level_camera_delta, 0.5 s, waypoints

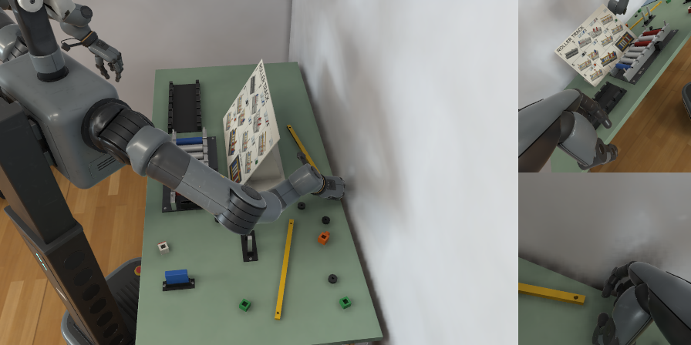R 230 1123 986, -8 91 40, 99 3 13, 12, tips 17 27 107, 26 67 109, 6 44 75, -13 40 67. L -533 979 1420, 1 100 0, -98 1 20, 14, tips 17 -25 124, 25 -67 125, 6 -44 75, -13 -41 66. Base. Camera 1932, 1 72 69, 100 -1 0

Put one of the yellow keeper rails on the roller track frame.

R495518577500500500499t500500499i500499499m500500500r500500500 L500500500500500500501t500500500i500500500m500500500r500500500 B500500500
